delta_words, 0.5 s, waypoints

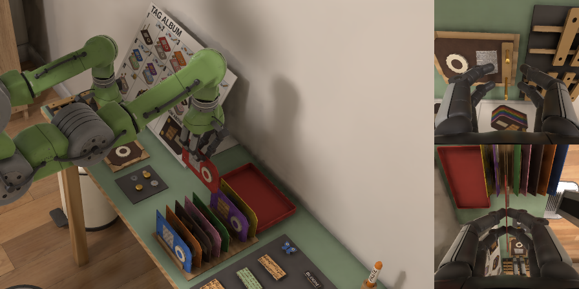R 41 1042 1047, 0 100 0, -81 0 -59, 0, tips 18 -6 146, 18 6 146, -18 6 146, -18 -6 146. L -218 1202 1309, 3 100 3, -59 0 80, 43, tips 18 30 146, 18 -29 146, -18 -29 146, -18 29 146. Base. Camera 1239, 5 70 72, 100 -8 0

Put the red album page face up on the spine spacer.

R left 1t500511494i500483490m500482491r500517491 L left 1 up 60 near 26 tipaway 7 cw 1 tipright 10 open 64t500534500i500465500m500465500r500536500 B500500500
